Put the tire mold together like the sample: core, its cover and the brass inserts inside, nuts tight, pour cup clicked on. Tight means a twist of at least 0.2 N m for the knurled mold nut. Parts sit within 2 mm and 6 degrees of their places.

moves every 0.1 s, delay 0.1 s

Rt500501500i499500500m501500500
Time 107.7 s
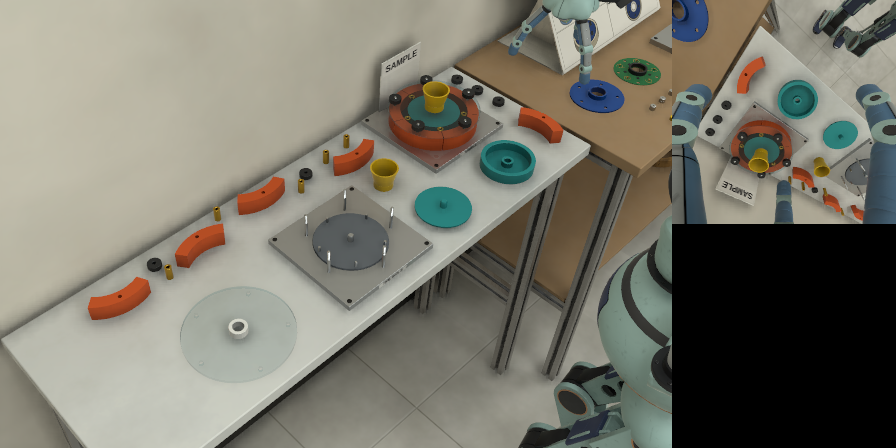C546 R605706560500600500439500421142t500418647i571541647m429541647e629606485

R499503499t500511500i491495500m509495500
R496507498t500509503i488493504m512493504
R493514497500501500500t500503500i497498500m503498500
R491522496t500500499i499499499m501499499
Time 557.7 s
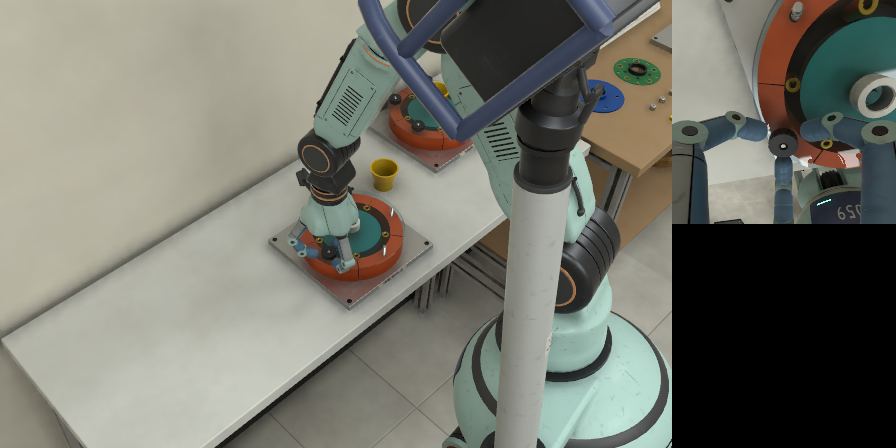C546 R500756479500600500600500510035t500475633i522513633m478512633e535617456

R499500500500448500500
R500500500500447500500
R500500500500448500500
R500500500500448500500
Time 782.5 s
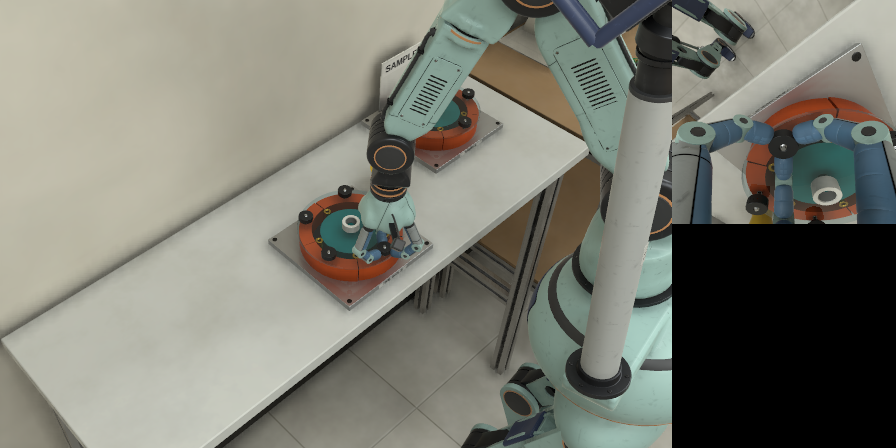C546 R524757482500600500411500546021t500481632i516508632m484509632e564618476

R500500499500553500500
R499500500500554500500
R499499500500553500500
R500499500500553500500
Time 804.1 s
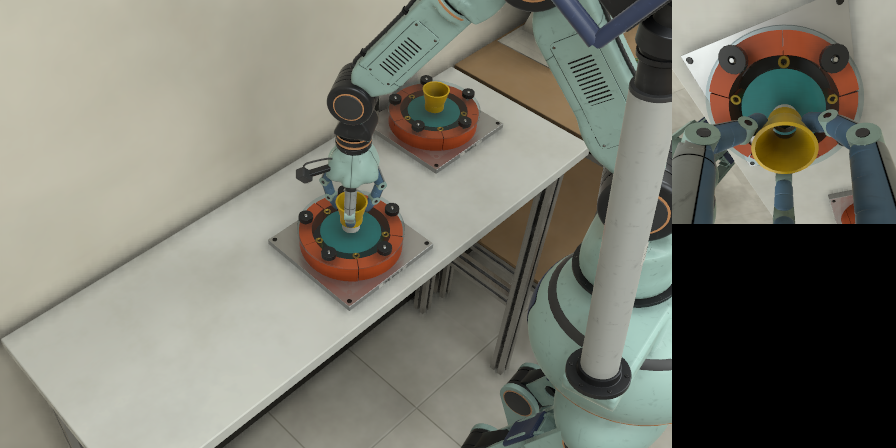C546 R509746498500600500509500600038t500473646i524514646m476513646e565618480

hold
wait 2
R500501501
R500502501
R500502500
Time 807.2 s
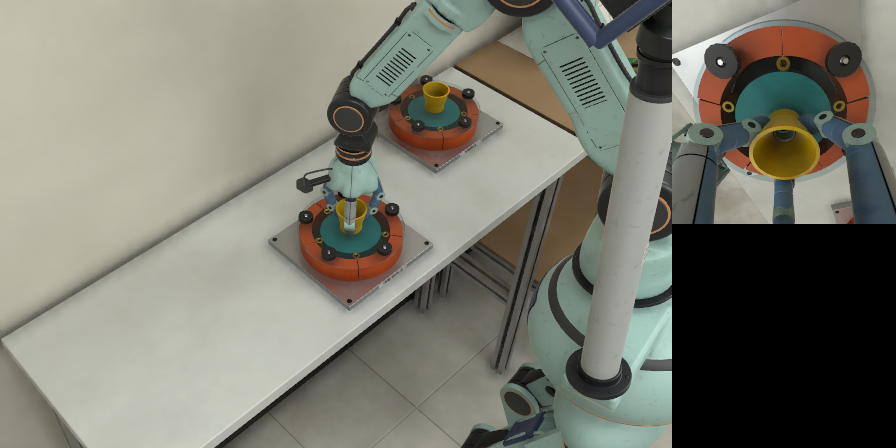C546 R510751498500600500509500600029t500478645i520511644m481510645e561621482

R500503500
R501504500
R501504501
R501504501
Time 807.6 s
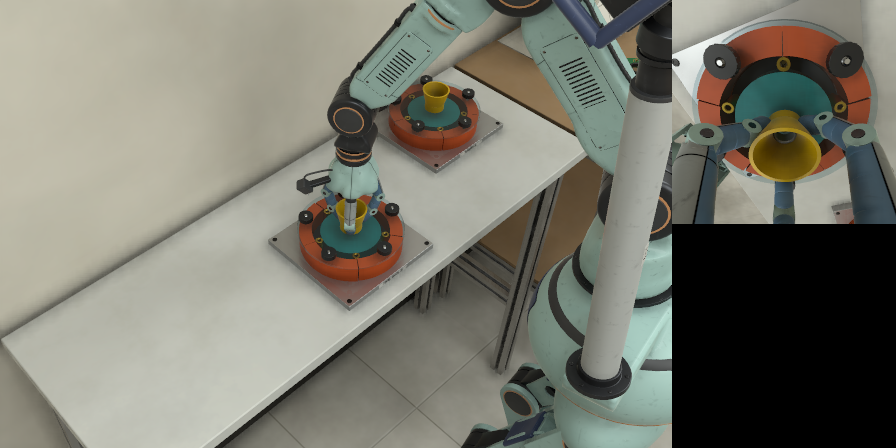C546 R510752498500600500509500600028t500478644i520511644m482511644e561621482

R500505501
R500506501
hold
hold
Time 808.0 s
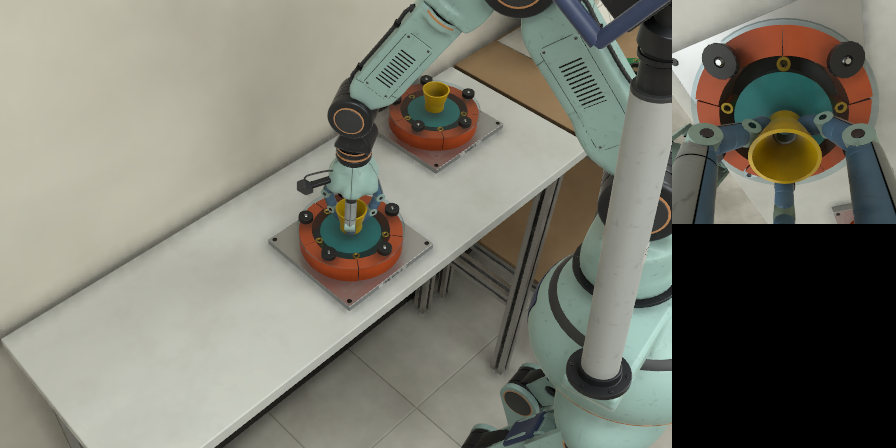C546 R510752498500600500509500600028t500478644i520511644m482511644e561621482

hold
hold
R498505501t500523488i469484480m528482479
R499504501t500513494i479490489m518487488
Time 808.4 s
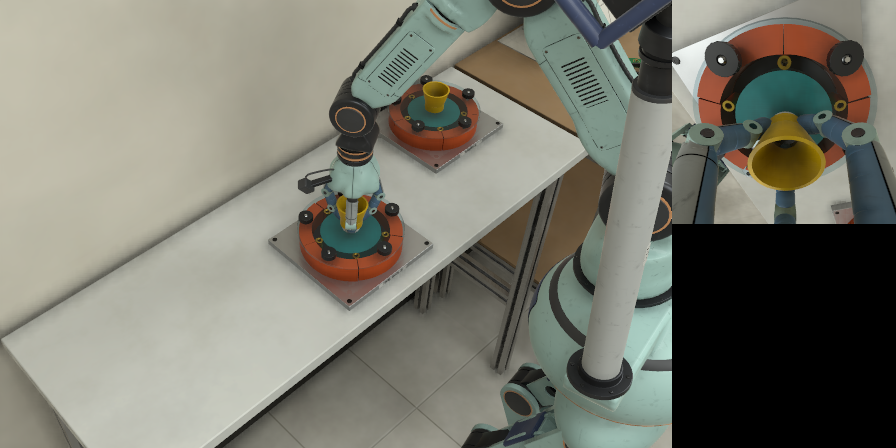C546 R510752498500600500509500600025t500480643i520510643m484512644e561621482

R499503501t500492501i501502500m496500499
R499502501t500478503i517512503m479510502
Rt500477503i519513503m477512503
R500499501i517511503
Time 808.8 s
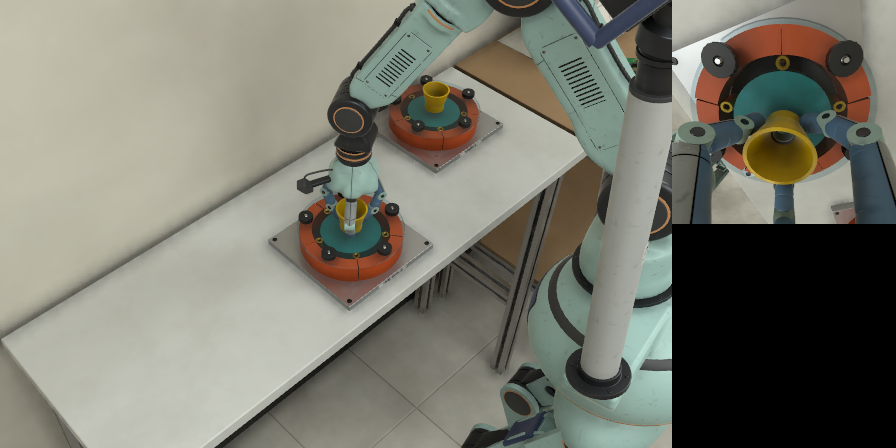C546 R510752498500600500509500600048t500466646i527515645m474515645e561621482

R500498500t500494500i508505500m491505500
R500498500m498501500
R500495499
R500492499
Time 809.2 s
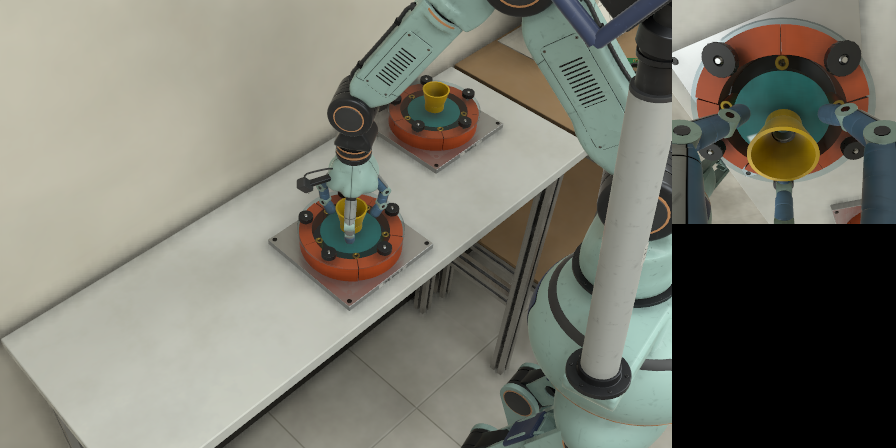C546 R510751498500600500509500600074t500455646i539523646m461523646e561621482

R500487500
R500483501
R500480500
R499480499
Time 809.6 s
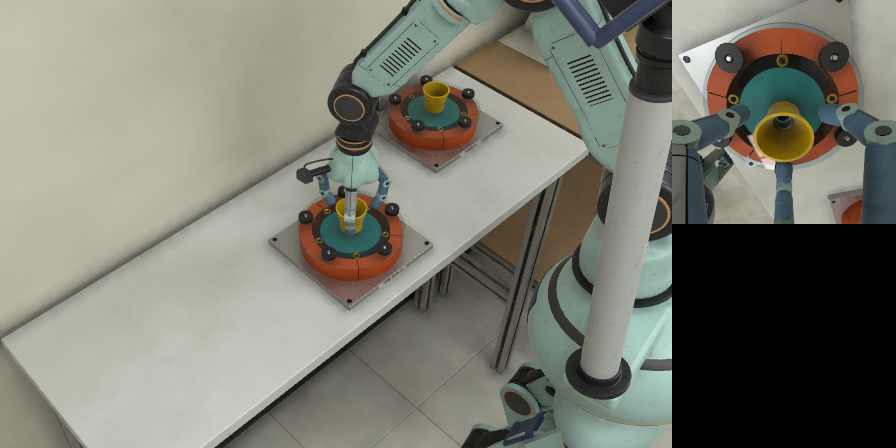C546 R510745498500600500509500600074t500455646i539523646m461523647e565618481

R500484499
R501489500
R500493500
hold
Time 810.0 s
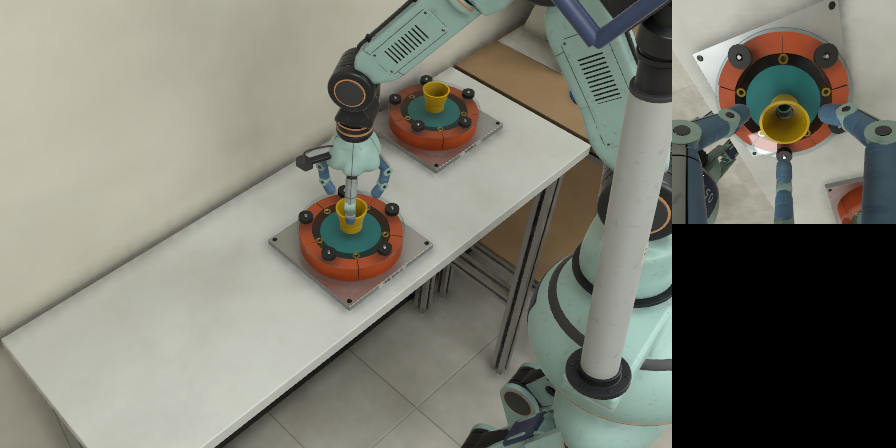C546 R510739498500600500509500600074t500455646i539523646m461522647e569615479

R500499500
hold
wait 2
R499501500t500512500i490494500m510494500
hold
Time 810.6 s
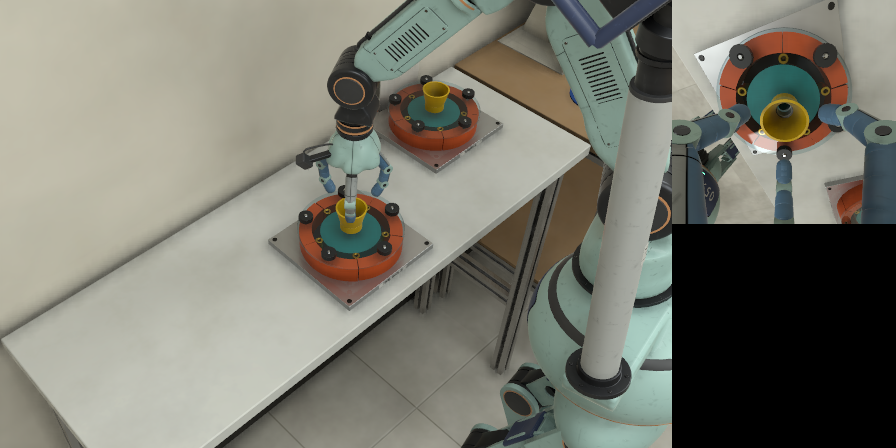C546 R510738498500600500509500600073t500455646i539523646m461522647e569615479

R499502500t500512500i490494500m510494500
R499503500t500507500i490494500m509494500
R499503500t500505500i496498500m505497500
R500503500t500505500i496498500m505497500
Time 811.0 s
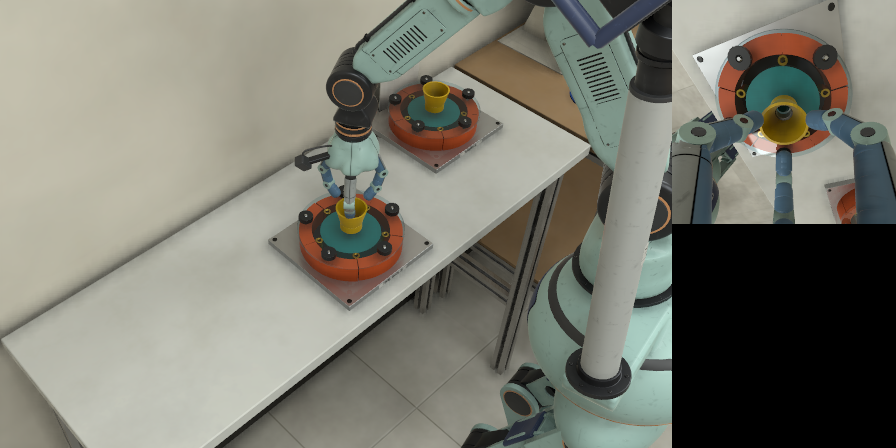C546 R509739498500600500509500600045t500470647i527516646m474515647e569616479

R500503500t500503499i497498499m504498498
R501503500t500510497i487492496m513493495
R500503500t500502499i498498499m503498499
R500503500t500507498i492495497m509495497
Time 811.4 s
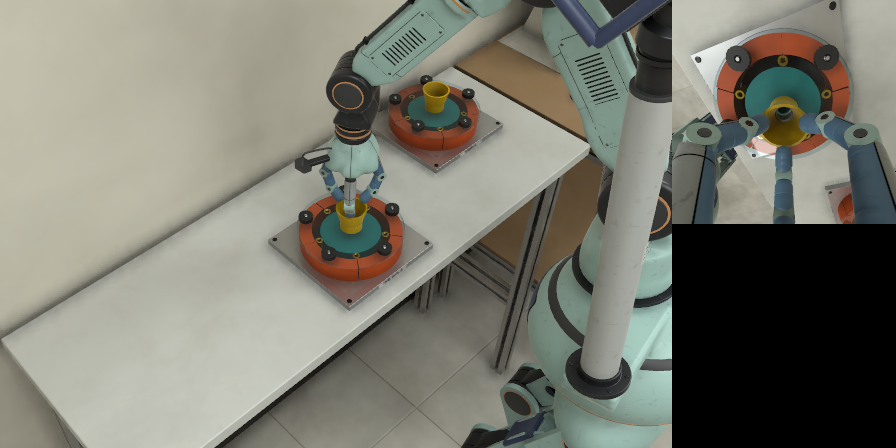C546 R509740498500600500509500600028t500477645i519511645m482510644e568616479

R500502501t500496502i505503502m494504503
R500502500t500496502
R500503500
R500503500
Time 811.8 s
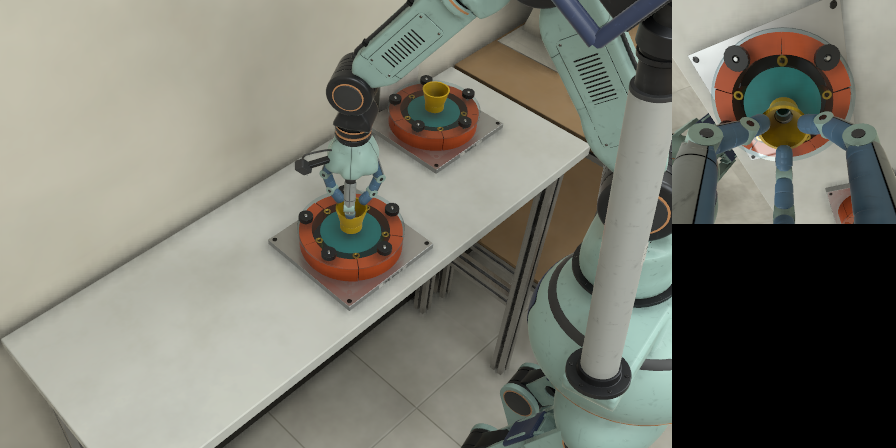C546 R509741498500600500509500600033t500475646i522512646m479512646e567617480

R500503500i501501501
R500504500t500498501
R500505500m497501501
Rt500497501i501501501
R500506500
R500507500
R500508500t500496501m496502501
R501509500i502501502
hold
R501509500t500496502
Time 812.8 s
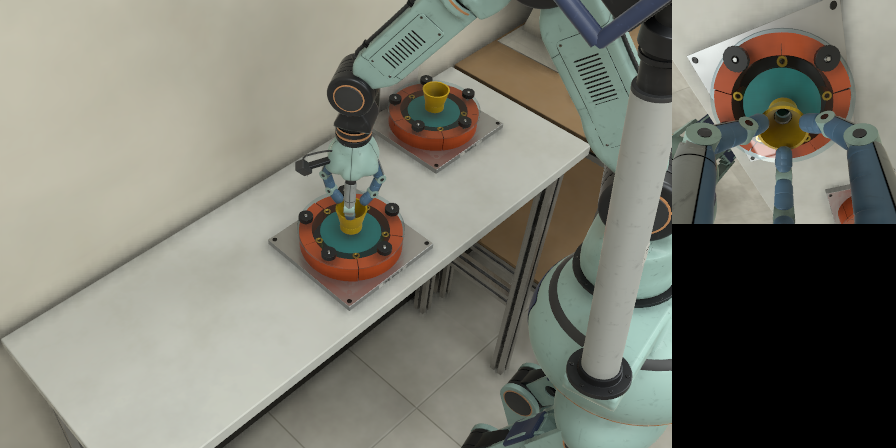C546 R509742498499600500509500600034t500475646i522513646m478512646e567617480

Rm495503502
Rt500496502i503502502
Rt500495502
R501508500
R501506499m494503502
R501503499t500495503i503503503
R501501499i504503503m494504503
R501499500t500495502
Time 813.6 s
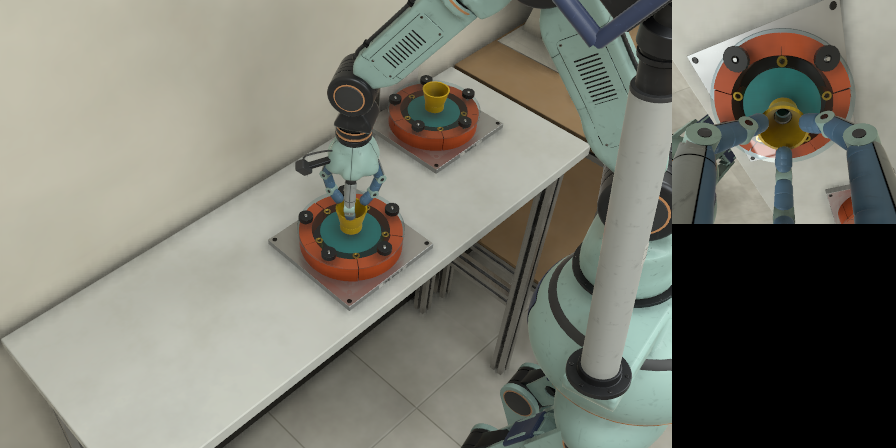C546 R509742498499600500509500600035t500474646i522513646m478513646e567617480

R501498500t500502499
R500497501t500503498m499500500
Rt500503498i500500499m503498498
R500498500t500502499i498498498m504498498
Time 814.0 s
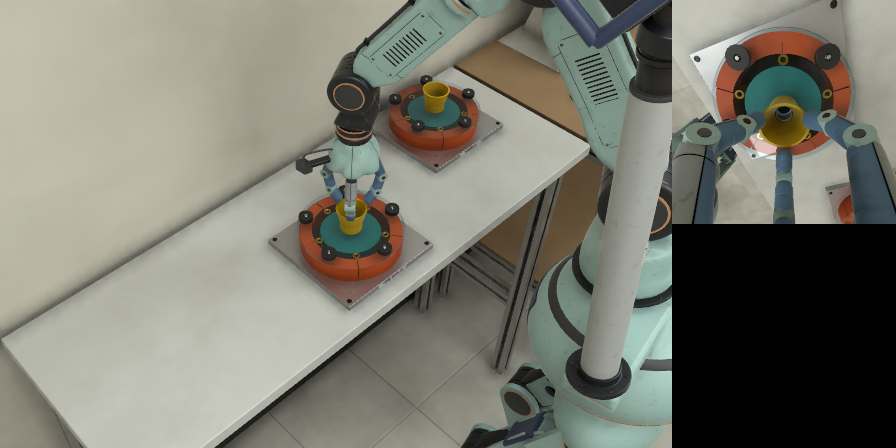C546 R509741498500600500509500600044t500472647i526515649m473516649e568616479

Rm503498499
Ri498499499
hold
hold
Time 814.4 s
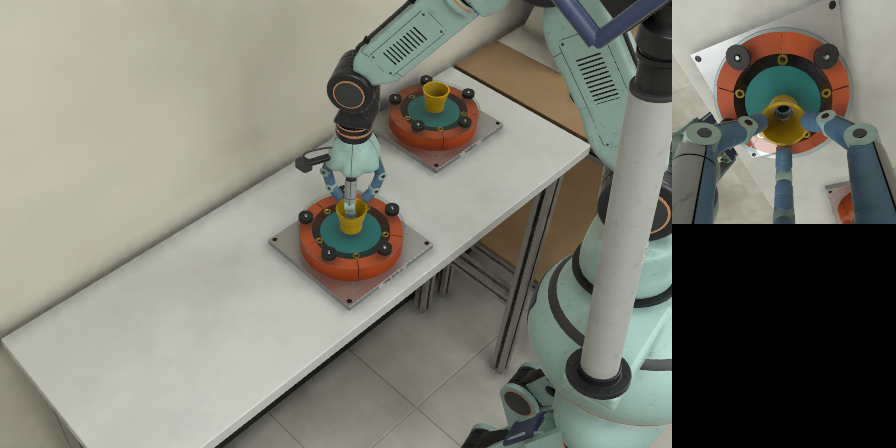C546 R509740498500600500509500600037t500474646i523514647m477513647e568616479

Rt500488500i510506500m490506500
Rt500483500i514508500m486508500
Rt500486500
hold
hold
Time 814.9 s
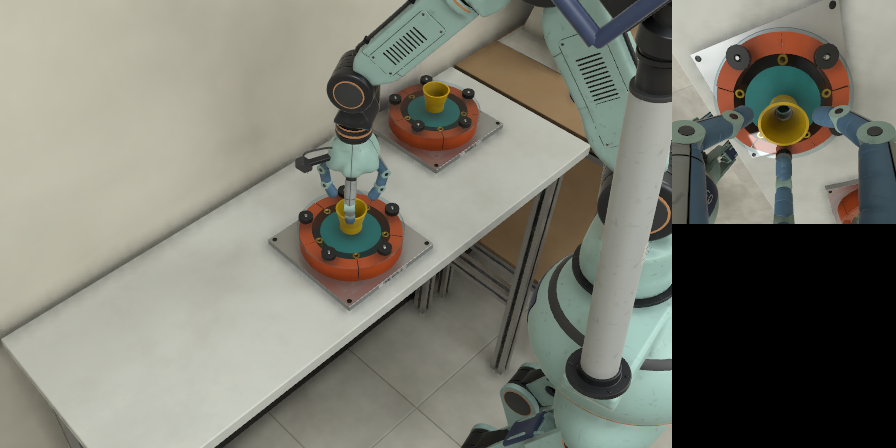C546 R509740498500600500509500600067t500458647i535521647m464520647e568616479

hold
R500501500
R500502500
R500503500
R500505499
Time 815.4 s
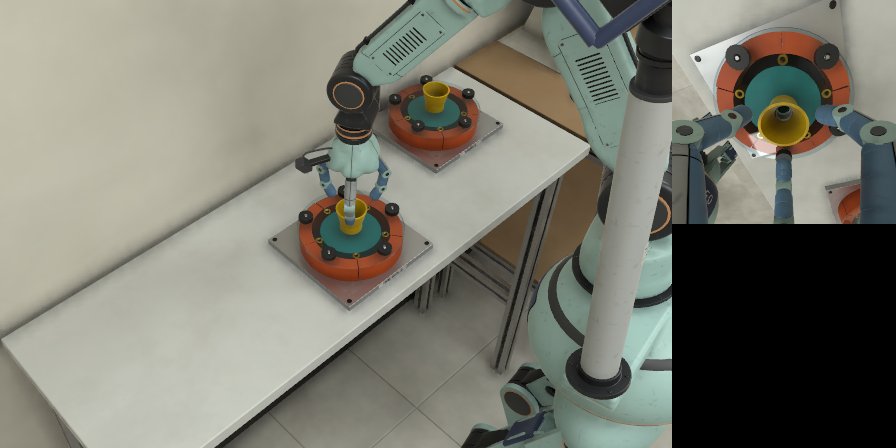C546 R509740498500600500509500600069t500457647i537522647m463521647e568616480

R501507499
R501509500
R500510500
R499510500
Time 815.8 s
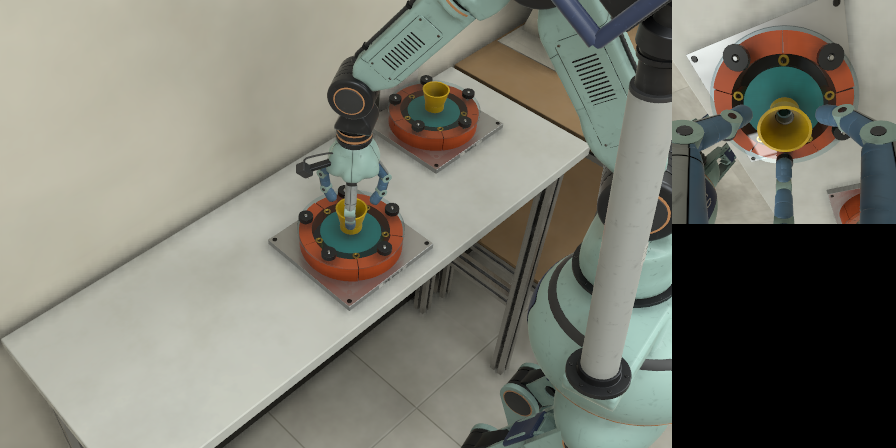C546 R510743498500600500509500600069t500457647i537522647m463521647e566617480

R499507500
R500505500
hold
hold
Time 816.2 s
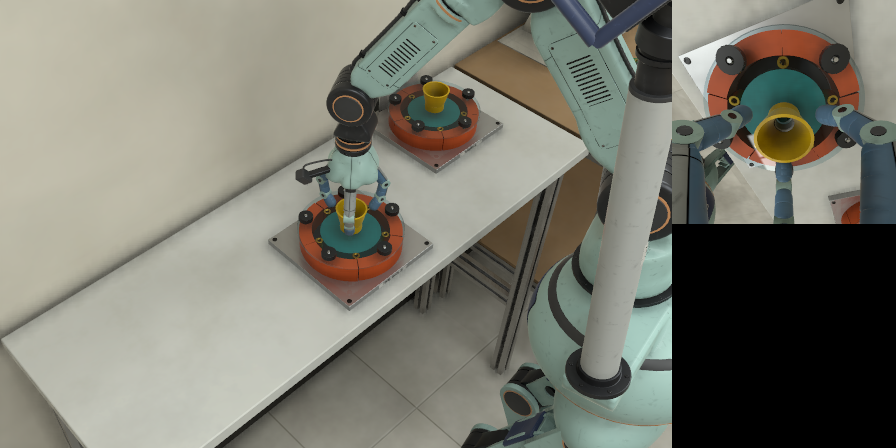C546 R509746498500600500509500600069t500457647i537522647m463521647e564619481

hold
Rt500512500i490494500m511494500
Ri489494500
Rt500512500i489494500m511494500
Rt500502499i498498499m503498499
